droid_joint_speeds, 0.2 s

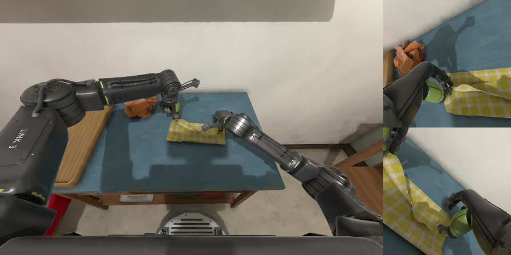R joints 37 33 -52 109 13 -73 52, 527 -124 800, 19 1 -98, 98 9 19, 46, tips 15 17 125, 23 77 126, 6 77 125, -10 40 66, -22 39 59. L joints 86 21 -98 80 71 -78 84, 544 74 835, -31 -12 -94, -87 -35 34, 0, tips 16 -42 123, 24 -55 125, 5 -55 124, -10 -43 56, -22 -42 51. Torso joints 369. Base. Head 0 51. Camera 99 0 1331, 62 0 -78, 0 -100 0

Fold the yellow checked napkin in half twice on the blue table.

[0.09, -0.08, 0.05, -0.04, 0.33, -0.38, 0.00, 0.38, 0.000, -0.025, 0.000, 0.000, 0.025, 0.000, 0.000, 0.025, 0.000, 0.000, 0.000, 0.000, 0.000, 0.000, 0.000, 0.00, 0.00, 0.00, 0.00, 0.00, 0.00, 0.00, 1.00, 0.000, 0.000, 0.000, 0.000, 0.000, 0.000, 0.000, 0.000, 0.000, 0.000, 0.000, 0.000, 0.000, 0.000, 0.000, -0.002, 0.000, 0.000, 0.00, 0.00, 0.00]
